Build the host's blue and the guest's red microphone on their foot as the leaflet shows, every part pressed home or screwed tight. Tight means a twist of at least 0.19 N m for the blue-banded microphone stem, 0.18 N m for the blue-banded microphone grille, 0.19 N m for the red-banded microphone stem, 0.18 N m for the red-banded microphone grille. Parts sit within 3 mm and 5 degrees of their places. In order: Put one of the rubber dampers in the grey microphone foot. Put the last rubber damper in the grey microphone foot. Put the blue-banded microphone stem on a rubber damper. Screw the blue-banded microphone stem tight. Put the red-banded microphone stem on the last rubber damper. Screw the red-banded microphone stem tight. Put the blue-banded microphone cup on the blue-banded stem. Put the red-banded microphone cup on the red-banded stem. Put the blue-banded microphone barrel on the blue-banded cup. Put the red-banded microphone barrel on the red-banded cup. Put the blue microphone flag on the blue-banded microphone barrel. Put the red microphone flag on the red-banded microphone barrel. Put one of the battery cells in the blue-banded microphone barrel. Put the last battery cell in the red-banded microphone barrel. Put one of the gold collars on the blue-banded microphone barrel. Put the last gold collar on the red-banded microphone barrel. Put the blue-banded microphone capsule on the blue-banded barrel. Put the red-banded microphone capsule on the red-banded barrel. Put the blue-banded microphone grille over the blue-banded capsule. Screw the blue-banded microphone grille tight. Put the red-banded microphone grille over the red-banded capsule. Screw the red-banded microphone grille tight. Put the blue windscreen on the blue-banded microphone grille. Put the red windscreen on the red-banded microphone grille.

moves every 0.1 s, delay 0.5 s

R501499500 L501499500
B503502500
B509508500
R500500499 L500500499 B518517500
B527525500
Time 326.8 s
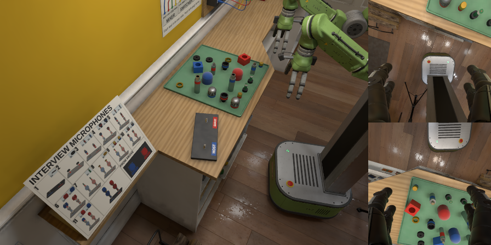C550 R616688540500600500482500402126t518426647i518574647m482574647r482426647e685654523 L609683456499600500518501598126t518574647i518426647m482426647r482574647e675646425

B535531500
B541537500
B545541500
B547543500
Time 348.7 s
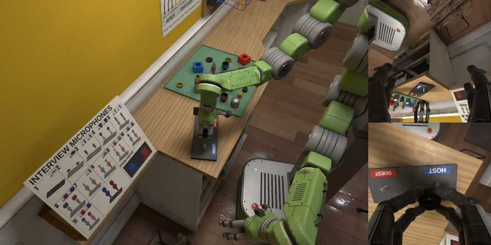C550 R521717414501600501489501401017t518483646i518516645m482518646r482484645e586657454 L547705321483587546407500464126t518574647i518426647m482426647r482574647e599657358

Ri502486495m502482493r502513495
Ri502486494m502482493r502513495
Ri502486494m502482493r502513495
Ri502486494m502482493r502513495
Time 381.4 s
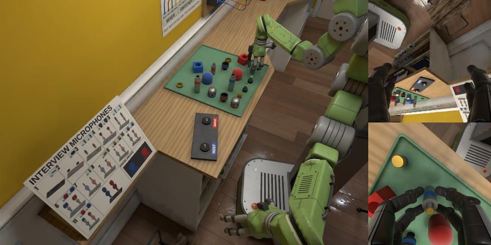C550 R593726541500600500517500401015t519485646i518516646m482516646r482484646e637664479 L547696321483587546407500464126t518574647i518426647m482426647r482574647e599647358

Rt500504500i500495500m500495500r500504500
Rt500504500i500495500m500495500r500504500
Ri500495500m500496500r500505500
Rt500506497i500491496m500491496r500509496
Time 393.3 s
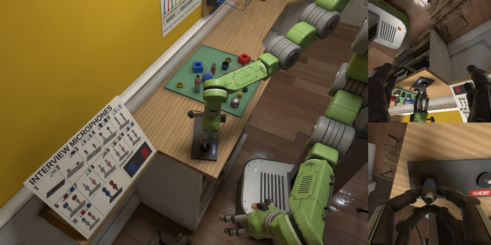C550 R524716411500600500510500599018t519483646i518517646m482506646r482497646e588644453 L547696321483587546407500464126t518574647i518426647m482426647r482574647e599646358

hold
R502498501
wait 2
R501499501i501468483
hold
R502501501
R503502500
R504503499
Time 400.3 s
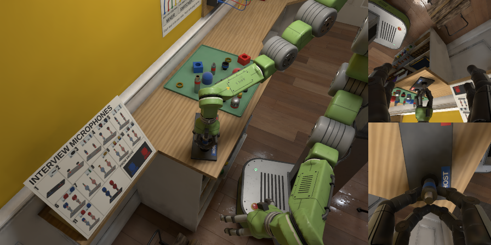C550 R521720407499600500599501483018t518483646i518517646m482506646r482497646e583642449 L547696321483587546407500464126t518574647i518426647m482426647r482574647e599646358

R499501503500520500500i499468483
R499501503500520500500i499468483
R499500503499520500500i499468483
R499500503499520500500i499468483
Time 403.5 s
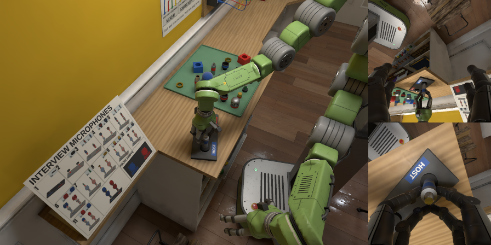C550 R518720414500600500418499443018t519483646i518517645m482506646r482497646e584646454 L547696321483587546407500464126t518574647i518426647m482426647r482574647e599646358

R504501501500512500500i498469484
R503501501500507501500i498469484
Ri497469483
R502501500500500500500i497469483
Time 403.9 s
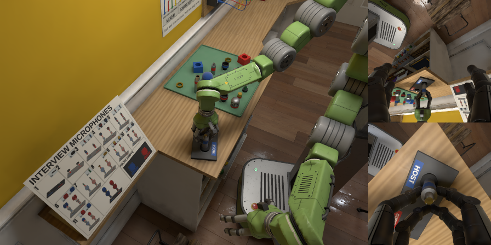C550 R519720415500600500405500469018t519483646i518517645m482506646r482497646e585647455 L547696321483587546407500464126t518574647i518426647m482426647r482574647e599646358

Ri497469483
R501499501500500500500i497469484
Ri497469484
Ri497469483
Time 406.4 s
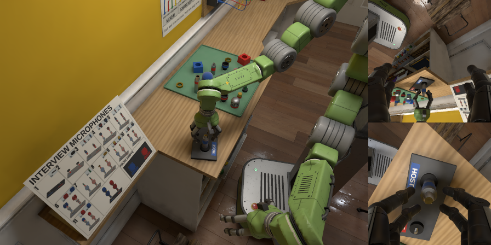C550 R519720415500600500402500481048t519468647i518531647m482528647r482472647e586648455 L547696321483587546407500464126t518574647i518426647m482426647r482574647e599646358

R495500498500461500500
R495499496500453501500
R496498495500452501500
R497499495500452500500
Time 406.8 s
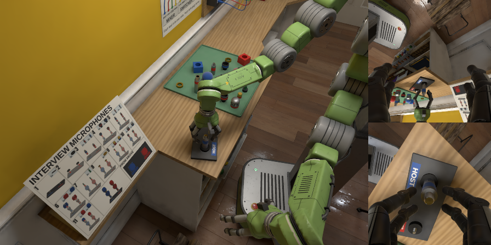C550 R519721415500600500404500471044t519470647i518530647m482530647r482470647e586648455 L547696321483587546407500464126t518574647i518426647m482426647r482574647e599646358

R498499494500451500500
R500498493500451500500
R501498493500452501500
R502498494500452501500
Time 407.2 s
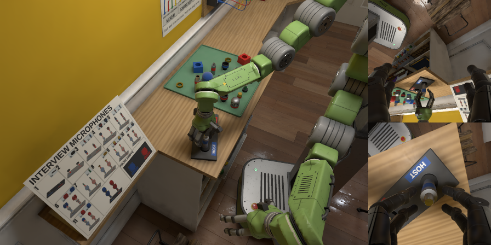C550 R517721413500600500441500419044t519470647i518530647m482530647r482470647e583645453 L547696321483587546407500464126t518574647i518426647m482426647r482574647e599646358

R504499495500452500500
R505499495500452500500
R506499495500452500500
R507499496500452500500
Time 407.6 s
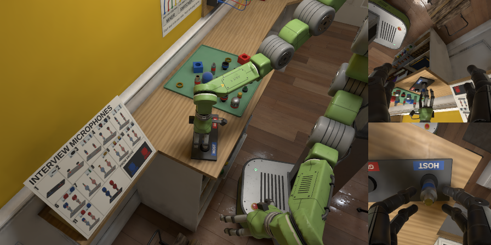C550 R517721410500600500509500400044t519470647i518530647m482530647r482470647e581641450 L547696321483587546407500464126t518574647i518426647m482426647r482574647e599646358

R508499497500451500500
R509499498500451501500
R509499500500452501500
R510499502500452500500
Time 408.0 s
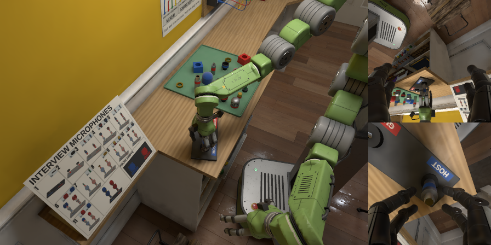C550 R518721408500600500573500431044t519470647i518530647m482530647r482470647e581640449 L547696321483587546407500464126t518574647i518426647m482426647r482574647e599646358

R509498502500452500500
R508499503500451500500
R508499505500451500500
R507499506500452501500
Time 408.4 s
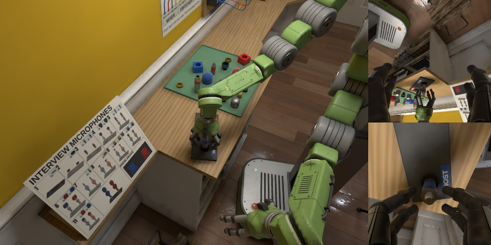C550 R521721407500600500600500497044t519470647i518530647m482530647r482470647e584642449 L547696321483587546407501464126t518574647i518426647m482426647r482574647e599646358

R506499507500452501500
R504499508501452500500
R503499508501452500500
R502500508500451500500
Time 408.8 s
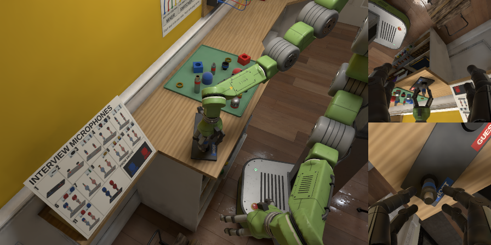C550 R524721408500600500577500564044t519470647i518530647m482530647r482470647e587644451 L547696321483587546407500464126t518574647i518426647m482426647r482574647e599646358

R500500508500451500500
R499499508500452500500
R498498508500452500500
R497499507500452500500
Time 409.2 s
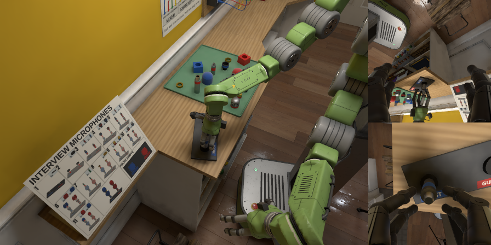C550 R525720411499600500515500599044t519470647i518530647m482530647r482470647e589645453 L547696321483587546407500464126t518574647i518426647m482426647r482574647e599646358

R496500506500452500500
R496499505500457501500
R496499504500466501500
R498499502500479500500
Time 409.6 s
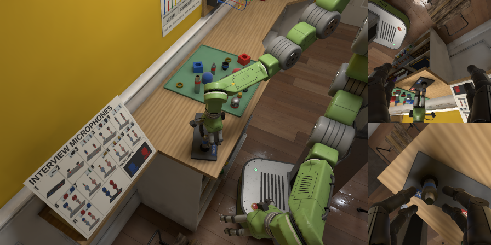C550 R524720414500600500446500584044t519470647i518530647m482530647r482470647e589645455 L547696321483587546407500464126t518574647i518426647m482426647r482574647e599646358

R500499501500491500500
hold
hold
Rm500499500r500501500
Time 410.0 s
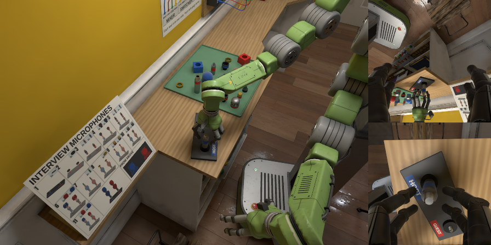C550 R522720415499600499407500536044t519470647i518530647m482530647r482470647e588643455 L547696321483587546407500464126t518574647i518426647m482426647r482574647e599646358

Rt500505500i500495500m500495500r500506500
hold
Rt500505500i500495500m500495500r500506500
Rt500505500i500495500m500495500r500506500
Rt500505500i500495500m500495500r500506500
Rt500505500i500495500m500495500r500506500
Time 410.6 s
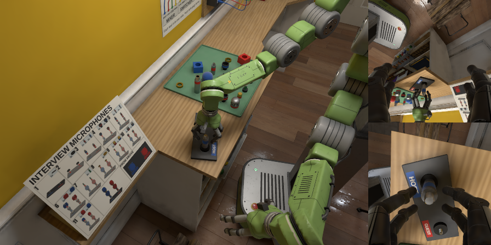C550 R522720415499600499404500529044t519470647i518530647m482530647r482470647e587643455 L547696321483587546407500464126t518574647i518426647m482426647r482574647e599646358

Rt500505500i500495500m500495500r500506500
Rt500505500i500495500m500495500r500506500
Rt499500500i500495500m500495500r500506500
Rt500499500i500500499m500495500r500506500
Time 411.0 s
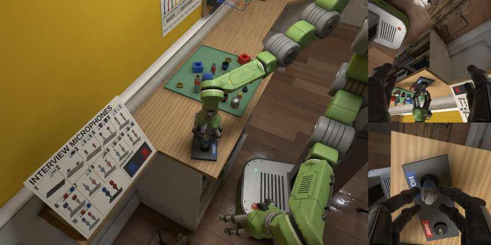C550 R522720415499600499404500529030t519477647i518524647m482523647r482478647e587643455 L547696321483587546407500464126t518574647i518426647m482426647r482574647e599646358

Rm500495500r500506500
Ri500501500m500495500r500506500
Rm500495500r500506499
Rm500495500r500506500
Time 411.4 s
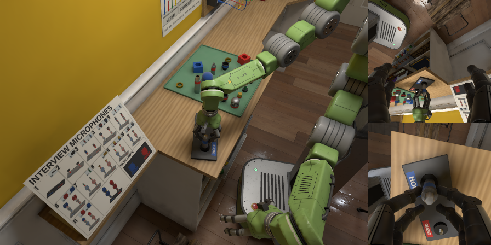C550 R522720415499600499404500529022t519481647i518519647m482518647r482484647e587643455 L547696321483587546407500464126t518574647i518426647m482426647r482574647e599646358

Rm500495500
Rm500495500r500502500
Rt500506498i500493498m500494497r500506497
Rt500513495i500483494m500484492r500516491
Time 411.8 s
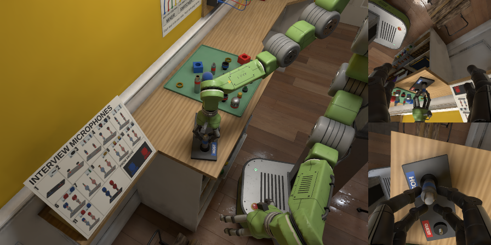C550 R522720415499600499404500529024t519480647i518520647m482512647r482491647e587643455 L547696321483587546407500464126t518574647i518426647m482426647r482574647e599646358

Rt500519492i500474489m500476486r500525485
R502499501500503500500t500519492i500473488m500475486r500526485
R503500501500508500500i500474488r500525485
R503501500500513500500
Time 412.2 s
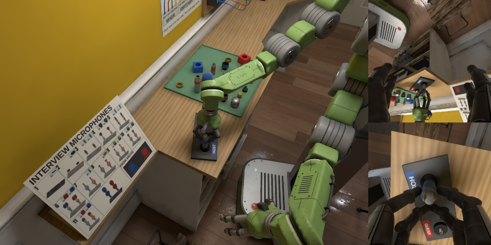C550 R522720415499600499404500529021t519481647i518519647m482508647r482495647e587643455 L547696321483587546407500464126t518574647i518426647m482426647r482574647e599646358

R504501500500517500500
R504502500500519500500
R504502499500520500500
R504501499500520500500
R504501499500520500500
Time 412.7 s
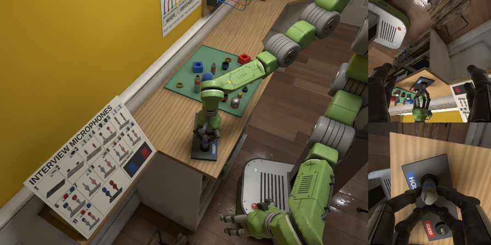C550 R522721415499600500407500536019t519483646i518517646m482507646r482497646e588643455 L547696321483587546407500464126t518574647i518426647m482426647r482574647e599646358

R504501499500520500500
R503501499500520499500
R503501499500520499500
R503501498500521500500
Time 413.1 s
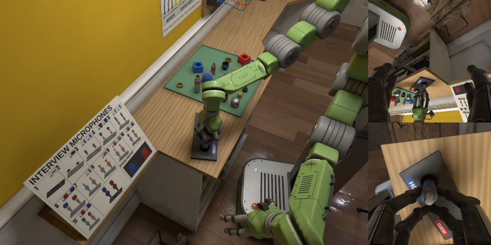C550 R523721414499600499421500561019t519483646i518517646m482507646r482497646e589644455 L547696321483587546407500464126t518574647i518426647m482426647r482574647e599646358

R503501498500521500500
R503501498500520500500
R503501498500520500500
R502501498500520500500
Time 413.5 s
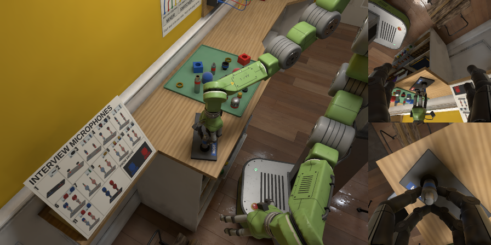C550 R524721414500600499442500581019t519482646i518517646m482507646r482497646e589645455 L547696321483587546407500464126t518574647i518426647m482426647r482574647e599646358

R502501498500520499500
R502501498500520499500
R502501498500520500500
R501501498500520500500
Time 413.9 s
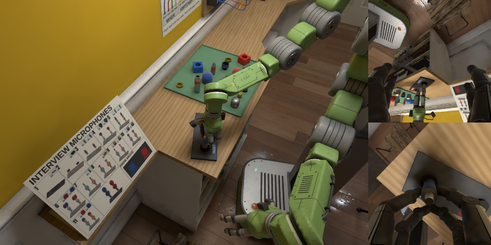C550 R525721413499600500469500595019t519483646i518517646m482507646r482497646e589645454 L547696321483587546407500464126t518574647i518426647m482426647r482574647e599646358

R501501498500520500500
R501501498500520500500
R501501498500520500500
R500501498499520499500
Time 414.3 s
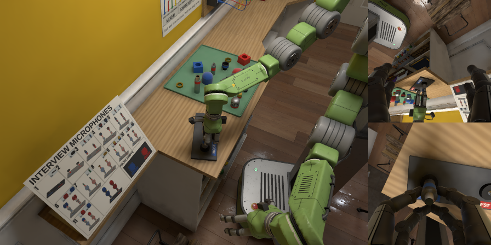C550 R525721411499600500498500600019t519483646i518517646m482507646r482497646e589645453 L547696321483587546407500464126t518574647i518426647m482426647r482574647e599646358

R500501498499520499500
R500501499500520500500
R500501499500520500500
R500501499500520500500
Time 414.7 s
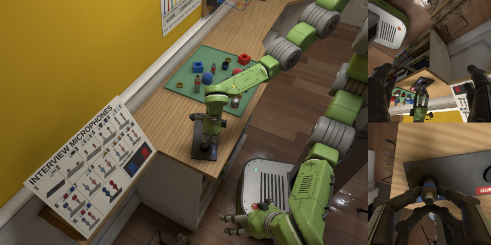C550 R525721410499600500528500596019t519483646i518517646m482507646r482497646e589645453 L547696321483587546407500464126t518574647i518426647m482426647r482574647e599646358

R500501499500520500500
R499501499500520500500
R499501499499520499500
R499501499499520500500
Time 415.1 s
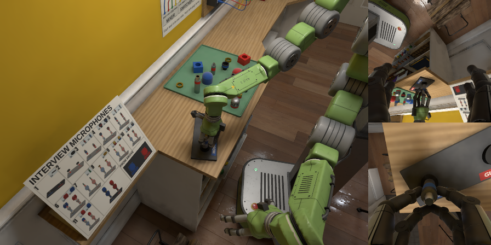C550 R524721409499600500555501584019t519483646i518517646m482507646r482497646e588645452 L547696321483587546407500464126t518574647i518426647m482426647r482574647e599646358

R499501500500520500500
R499501500500520500500
R499501500500520500500
R499501500500520500500
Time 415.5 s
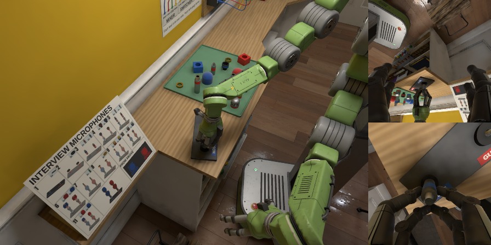C550 R524721408499600500577500564019t519483646i518517646m482507646r482497646e586644451 L547696321483587546407500464126t518574647i518426647m482426647r482574647e599646358

R499501500499520500500
R499501501499520500500
R498501501500520499500
R498501501500520499500
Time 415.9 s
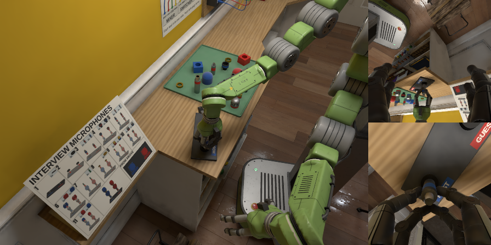C550 R523721407499600500592501539019t519483646i518517646m482507646r482497646e585643450 L547696321483587546407500464126t518574647i518426647m482426647r482574647e599646358

R499501501500520500500
R499501502500520500500
R499501502499520500500
R499501502499520500500
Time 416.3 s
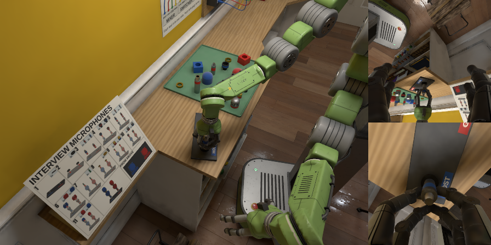C550 R522721407499600500600501510019t519483646i518517646m482507646r482497646e584642449 L547696321483587546407500464126t518574647i518426647m482426647r482574647e599646358

R499501502500520500500
R499501502500520500500
R499501503500520500500
R499501503499520500500
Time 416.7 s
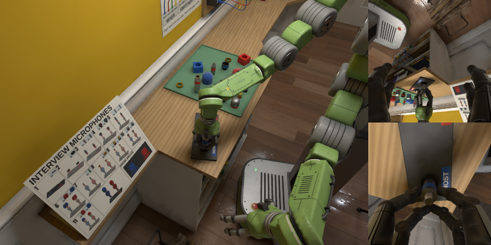C550 R520721407500600500598500480019t519483646i518517646m482507646r482497646e583641449 L547696321483587546407500464126t518574647i518426647m482426647r482574647e599646358

R499501503499520500500
R499501503500520500500
R500501503500520500500
R500501504500520500500
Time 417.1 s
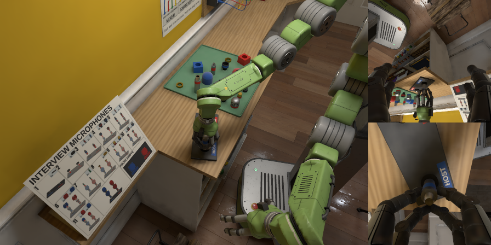C550 R519721407500600500588500452019t519483646i518517646m482507646r482497646e581640449 L547696321483587546407500464126t518574647i518426647m482426647r482574647e599646358

R500501504499520500500
R500501504499520500500
R500501504500520500500
R501501504500520500500
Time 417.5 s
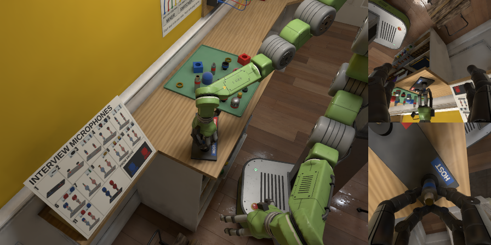C550 R518721408500600500570500428019t519483646i518517646m482507646r482497646e581640449 L547696321483587546407500464126t518574647i518426647m482426647r482574647e599646358

R501501504500520500500
R501501504500520500500
R501501504500520500500
R501500504500520501500
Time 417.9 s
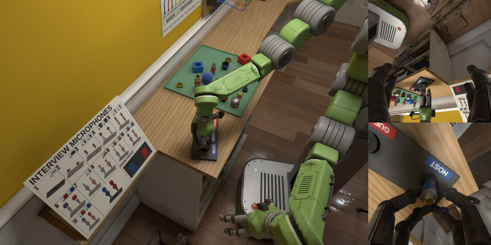C550 R517721409500600500546500411019t519483646i518517646m482507646r482497646e580640449 L547696321483587546407500464126t518574647i518426647m482426647r482574647e599646358

R502500504499520501500
R502501504499520500500
R502501504500520500500
R502501504500520500500
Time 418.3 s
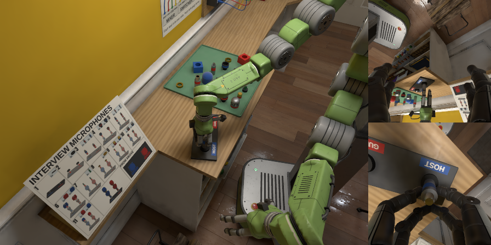C550 R517721410500600500517500402019t519483646i518517646m482507646r482497646e580641450 L547696321483587546407500464126t518574647i518426647m482426647r482574647e599646358

R502501504500520500500
R503501504500520500500
R503501504500520500500
R503501504500520500500
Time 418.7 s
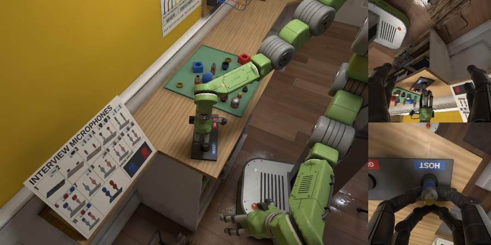C550 R517721411500600500488500401019t519483646i518517646m482507646r482497646e581642451 L547696321483587546407500464126t518574647i518426647m482426647r482574647e599646358

R503501504500520500500
R504501503500520500500
R504501503500518500500
R503501503500516500500
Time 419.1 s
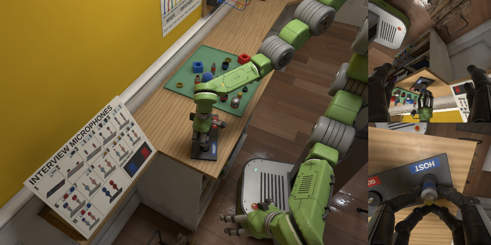C550 R517721412500600500459500409019t519483646i518517646m482507646r482497646e582643452 L547696321483587546407500464126t518574647i518426647m482426647r482574647e599646358

R503501502500511500500
hold
R502500501500501501500
hold
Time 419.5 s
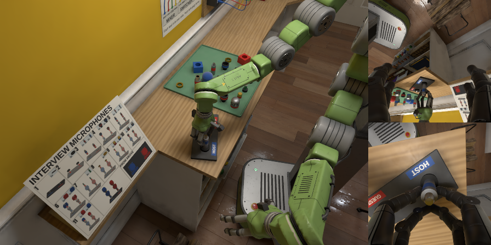C550 R517721413500600500434500425019t519483646i518517646m482507646r482497646e583645453 L547696321483587546407500464126t518574647i518426647m482426647r482574647e599646358

hold
hold
R502501501500503500500
R503501502500509500500
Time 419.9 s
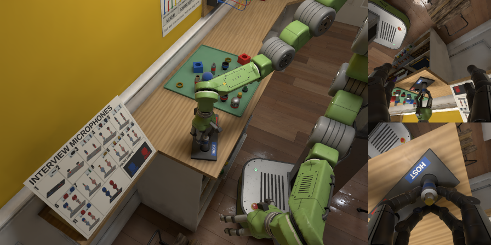C550 R518721414500600500425500434019t519483646i518517646m482507646r482497646e584646454 L547696321483587546407500464126t518574647i518426647m482426647r482574647e599646358

R503501502500514500500
R504501502500518500500
R504501503500520500500
R504501502500520500500
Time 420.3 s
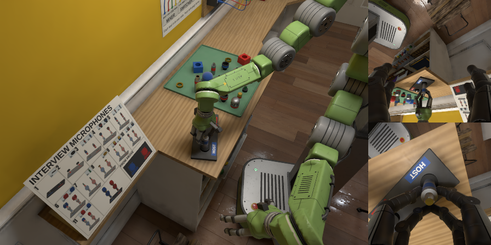C550 R518721414500600500425499434019t519483646i518517646m482507646r482497646e584646454 L547696321483587546407500464126t518574647i518426647m482426647r482574647e599646358

R504501502500518500500
R504501502500516500500
R503501501500511500500
hold
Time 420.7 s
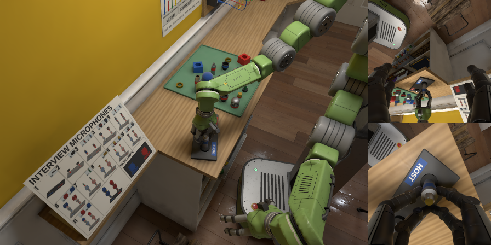C550 R519721414500600500412500453019t519483646i518517646m482507646r482497646e585647454 L547696321483587546407500464126t518574647i518426647m482426647r482574647e599646358

R502500501
hold
Ri499476489m500477487r500523486
Rt500509497i500488496m500488495r500512494
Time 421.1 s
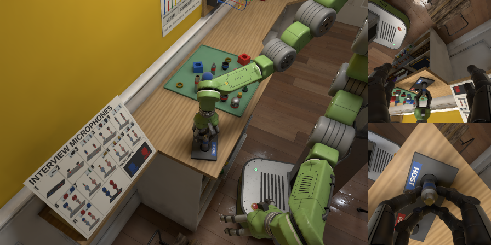C550 R519721415500600499403500476019t519483646i518517646m482507646r482497646e586648455 L547696321483587546407500464126t518574647i518426647m482426647r482574647e599646358

Rt500499500i500500501m500499500r500500501
Ri500501500m500501500r500499500
Rt500498500i500501500m500502500r500499500
Rt500498500i500501499m500502499r500499499
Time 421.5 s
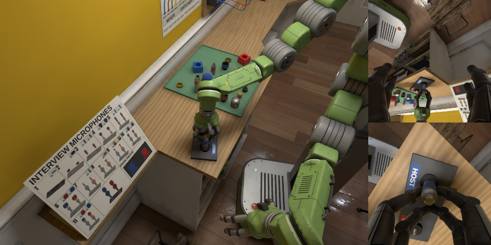C550 R520721415500600499402500478019t519482646i518518646m482507646r482496646e586648455 L547696321483587546407500464126t518574647i518426647m482426647r482574647e599646358

Rt500497500i500502499m500503499r500497499
Rt500491500i500509500m500513500r500486500
Rt500488500i500513500m500519500r500478500
Rt500492500i500509500
Rt500498500i500503500r500487500
Rt500502500i500498500m500504500
